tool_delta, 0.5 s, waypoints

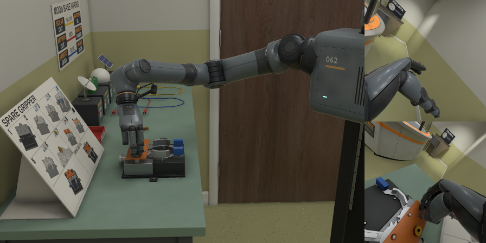R -144 490 1112, 1 100 -3, 17 -3 -98, 18, tips 17 27 124, 25 62 124, 6 63 125, -14 43 56. L 413 275 680, -98 21 5, 5 -3 100, 96, tips 17 13 122, 29 -106 123, 6 -107 125, -18 -107 121. Camera 1396, -1 34 94, 100 2 0

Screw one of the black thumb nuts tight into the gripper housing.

R499500504500500511485t502520495i499491497m500490496r500499501 L500500500502500500500
